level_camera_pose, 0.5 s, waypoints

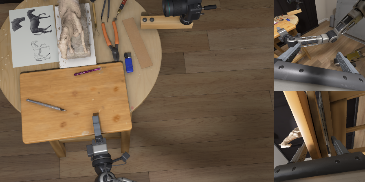R -92 1445 474, -18 0 98, 0 100 0, 71. L 3 1354 48, 50 43 75, 70 32 -64, 110. Camera 2293, 3 92 38, 100 -4 0
R477861369482500598500600500071 L501838262550543575570532436110

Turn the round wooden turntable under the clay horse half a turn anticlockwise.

R477861369482500598500600500034
